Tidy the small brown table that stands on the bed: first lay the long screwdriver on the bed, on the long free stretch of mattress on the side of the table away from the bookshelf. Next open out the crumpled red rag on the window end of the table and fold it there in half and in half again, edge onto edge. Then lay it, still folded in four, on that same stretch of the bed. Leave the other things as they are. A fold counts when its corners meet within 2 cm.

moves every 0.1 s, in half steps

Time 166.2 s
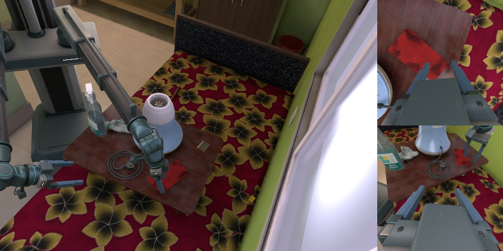C549 R425731374563562546558501419080e374691368 L503753379520598493498494400056e477691404

hold
hold
R499496502
hold
hold
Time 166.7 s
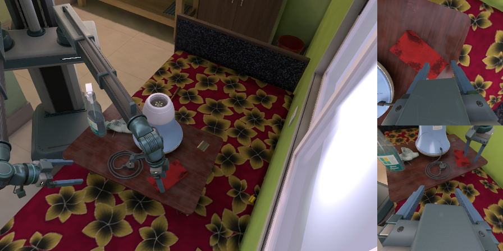C549 R425730373563562546558501419080e375690368 L503752379520598493498494400056e477690404

L506494509501492498460
L512494517502484497460
L522492527504476495460
L527492533505470494460
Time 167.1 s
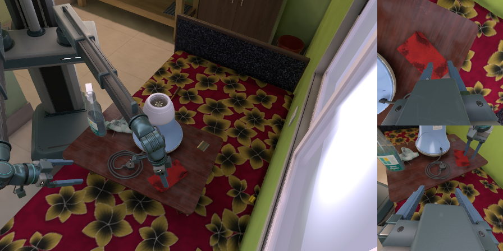C549 R425730373563562546558501419080e375690368 L506752383523597499511496401030e478690405

L531490539506468492462
L530488540504468491500
L530488540503468490500
L528486539504468488500
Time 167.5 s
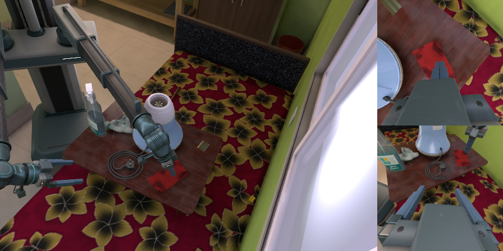C549 R425730373563562546558501419080e375690368 L513750391529595508535497406000e481690407

L529486537504468488500
L529484537504468488500
L531484539505468486500
L528482536502470487500
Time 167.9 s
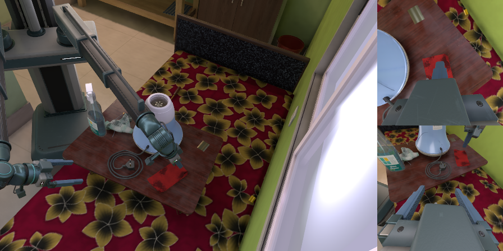C549 R425730373563562546558501419080e375690368 L520748399535592519556496417000e484690408

L523484530501476488500
L516486522502482491500
L509490512502490494500
hold
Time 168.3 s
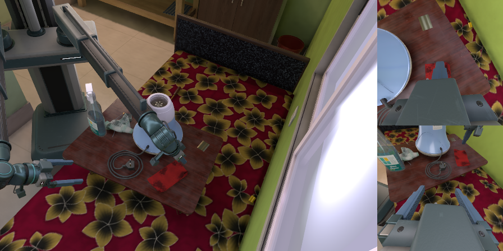C549 R425730373563563546558501419080e375690368 L523747403537590524565493424000e485690409

hold
hold
R499500502e498506499 L497500500e498506499
R499514502e498520499 L497514500e500520500
R499530502e500534500 L499530502e500534500
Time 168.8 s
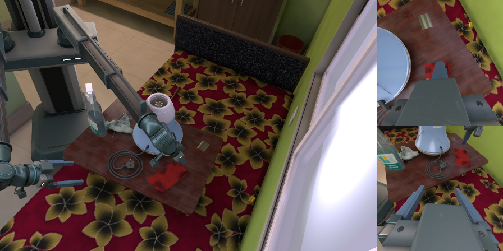C549 R425732374563562546558500419080e375692368 L523750403537590524565493424000e485692409

R499540502e500542500 L499540502e502542501
R499538502e498544499 L499538502e500544500
R499528502e498534499 L499528502e500534500
hold
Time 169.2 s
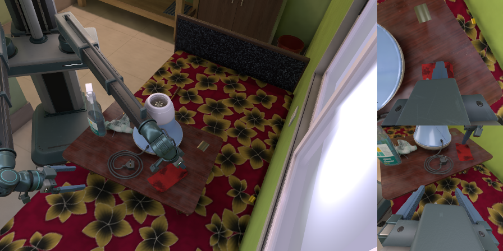C549 R425741374563562546558501419080e375701368 L523758403537590524565493424000e485701409

hold
hold
R497496500 L499496502
R497502500 L499502502
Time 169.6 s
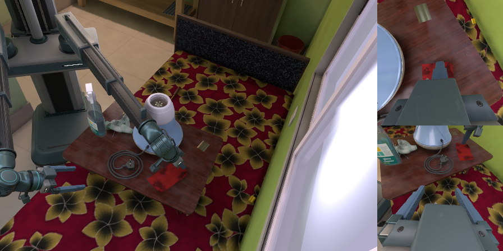C549 R425741374563562546558501419080e375701368 L523758403537590524565493424000e485701409

R499504502 L499504502
R499500502
hold
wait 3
R499496502 L498496499
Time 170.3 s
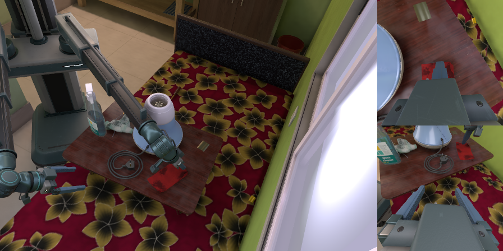C549 R425742374563562546558501419080e375702368 L523759403537590524565493424000e485702409

hold
L499496502
hold
hold
hold
